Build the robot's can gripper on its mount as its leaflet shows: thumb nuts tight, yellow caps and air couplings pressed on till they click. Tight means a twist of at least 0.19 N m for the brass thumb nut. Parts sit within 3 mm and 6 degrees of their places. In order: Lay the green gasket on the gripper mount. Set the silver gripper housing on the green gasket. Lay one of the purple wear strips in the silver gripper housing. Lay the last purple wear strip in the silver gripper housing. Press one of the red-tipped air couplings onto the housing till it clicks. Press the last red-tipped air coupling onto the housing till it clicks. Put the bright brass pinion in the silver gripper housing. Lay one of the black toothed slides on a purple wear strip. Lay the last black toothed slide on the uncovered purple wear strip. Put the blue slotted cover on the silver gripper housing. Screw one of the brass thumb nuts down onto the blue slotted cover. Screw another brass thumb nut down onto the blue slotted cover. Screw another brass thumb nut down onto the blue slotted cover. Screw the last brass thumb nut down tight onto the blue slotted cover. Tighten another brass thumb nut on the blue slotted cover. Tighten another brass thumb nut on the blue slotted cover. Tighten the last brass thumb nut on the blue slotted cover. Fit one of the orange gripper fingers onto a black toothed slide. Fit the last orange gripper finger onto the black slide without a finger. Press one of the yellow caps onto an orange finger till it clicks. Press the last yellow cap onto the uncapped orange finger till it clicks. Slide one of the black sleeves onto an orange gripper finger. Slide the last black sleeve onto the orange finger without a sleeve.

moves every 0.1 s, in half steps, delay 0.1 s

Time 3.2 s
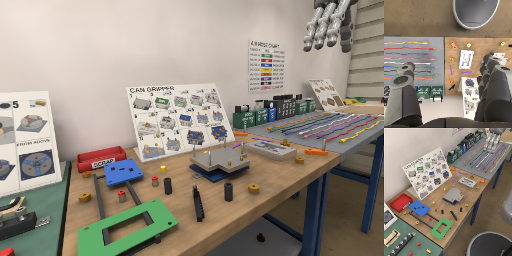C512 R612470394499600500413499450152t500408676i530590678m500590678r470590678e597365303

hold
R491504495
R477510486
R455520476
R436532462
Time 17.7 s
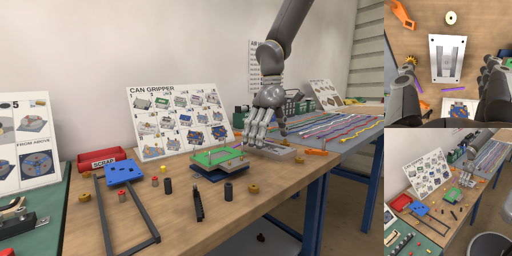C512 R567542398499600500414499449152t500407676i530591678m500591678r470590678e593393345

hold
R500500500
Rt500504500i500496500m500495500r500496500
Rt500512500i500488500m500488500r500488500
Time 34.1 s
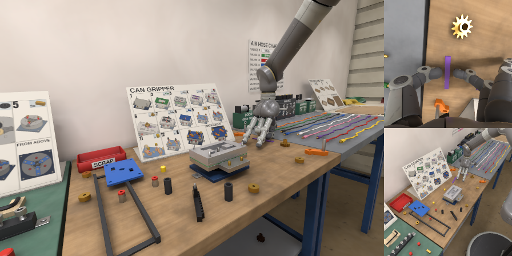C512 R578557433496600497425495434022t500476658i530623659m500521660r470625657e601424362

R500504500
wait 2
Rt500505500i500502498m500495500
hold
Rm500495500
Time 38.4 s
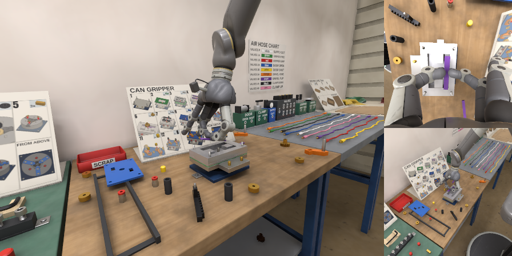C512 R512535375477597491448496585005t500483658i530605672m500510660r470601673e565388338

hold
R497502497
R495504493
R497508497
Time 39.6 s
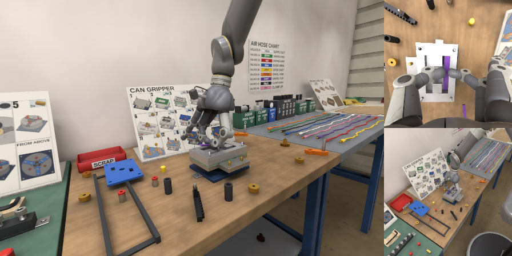C512 R511540376477597490448496585004t500482658i530605672m500510660r470601673e564391341

R506506504
R508504503
R505504502t500504497m500497499
hold
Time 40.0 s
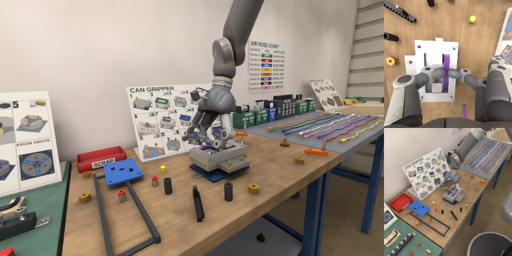C512 R512540376477597491448496585004t500482659i530605672m500510659r470601673e564392341

R500500500
hold
R500502500
hold
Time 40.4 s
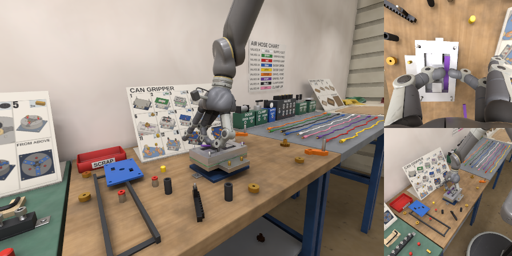C512 R512540376477597491448496585005t500482658i530605672m500510660r470601673e564392341

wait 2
Rt500503498i500504497m500498499
Rt500501500i500502499m500499500
Rt500499500i500501500m500501500
Rt500497500m500502500
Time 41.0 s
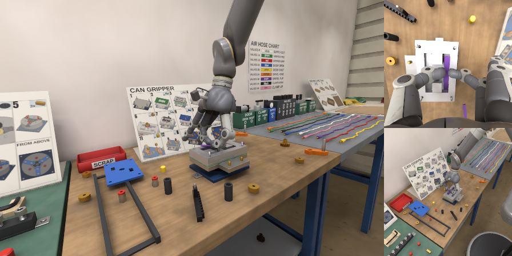C512 R512540376477597491448496585005t500482658i530604673m500510659r470601673e564392341

Rt500496500m500504501
Rt500495500m500507501r500502499
Rt500497500i500510493m500510501r500512493
Ri500513491m500510501r500518489
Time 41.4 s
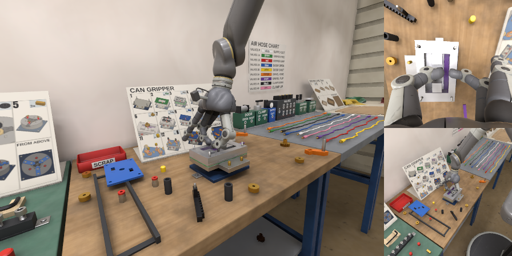C512 R512541376477597491448496585010t500479658i530605672m500513659r470601673e564392341

Rt500498500i500515488m500509501r500518488
Rr500512491
Rm500504502r500507494
Rt500501500i500507494m500500501r500504496
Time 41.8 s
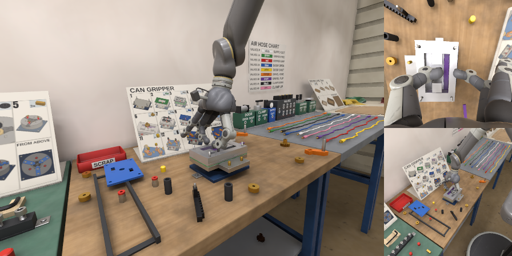C512 R512541376477597491448496585021t500477658i530617663m500522659r470620661e564392341

Rt500503499i500507494m500497499r500501499
Rt500507498i500503497m500492497r500494505
R500502500t500509496i500496503m500487494r500492506
R500498500r500494505
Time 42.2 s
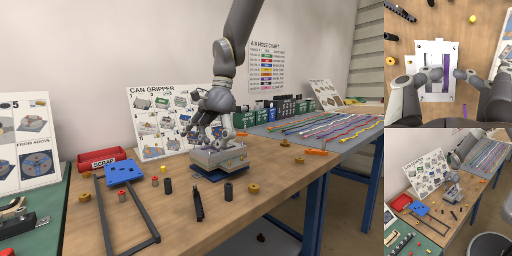C512 R512541376477597491448496585016t500480657i530620661m500519658r470622659e564392341

R500482500t500502499i500503498m500497499r500499500
R502472506499508498500t500495502i500509492m500507504r500506496
R511476521495534489500t500491504i500508493m500511506r500508494
R522486541490562482500t500492503r500506495
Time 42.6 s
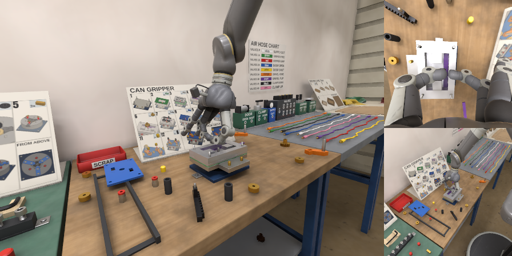C512 R512538377477597491450496586005t500484655i530616665m500512656r470619662e564390340

R526494550488580481500i500504497m500505502
R529498553488586483500
R532498554491588484500i500505496r500503497
R532500554491588484500i500505496
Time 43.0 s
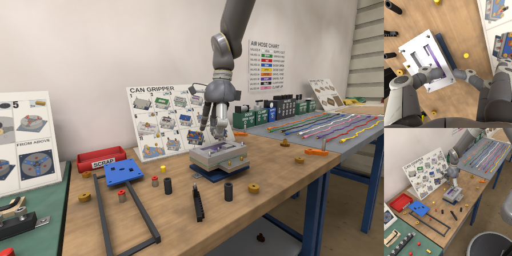C512 R519535388486599493513508599021t500477658i530619662m500521660r470622660e553391336

R534506553493588483500i500505496
R539510555495588485500
R541512554498588486500
R541516550499588487500
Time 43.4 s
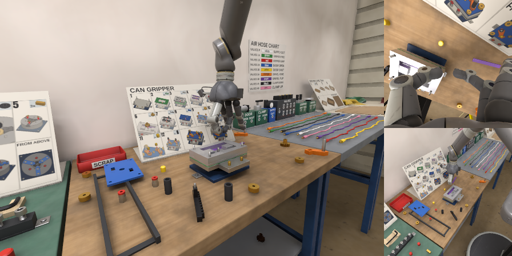C512 R525536399493600494567509574022t500476658i530623658m500521660r470622659e546396337

R539522551501588487500
R537530551503588486500
R536538548503584488500
R533542542504574489500
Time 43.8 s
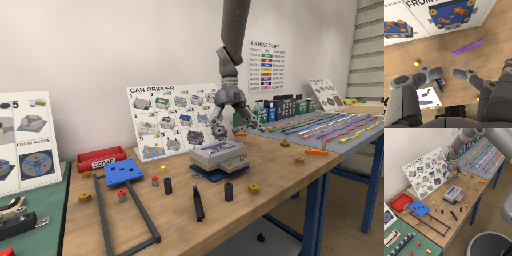C512 R534541411500600496599501514022t500476658i530625657m500521660r470622659e537406340

R526534530506554493500
R515522520505532496500
R508510508503514497500
R503504501502504499500
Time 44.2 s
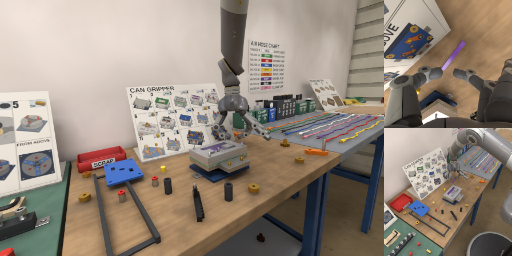C512 R539549418504600497596495471022t500476658i530625657m500521660r470622659e532416343

R500500500
hold
R500500500
R499510498
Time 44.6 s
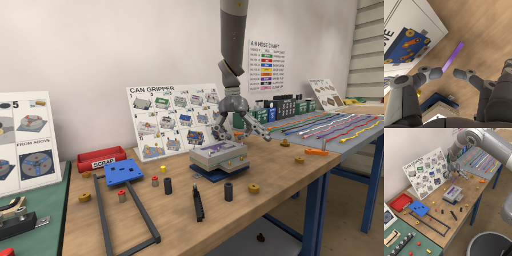C512 R540549418504600498595495469022t500476658i530625657m500521660r470622659e532417343

R499518498
R499526498
R499528498
R501524497
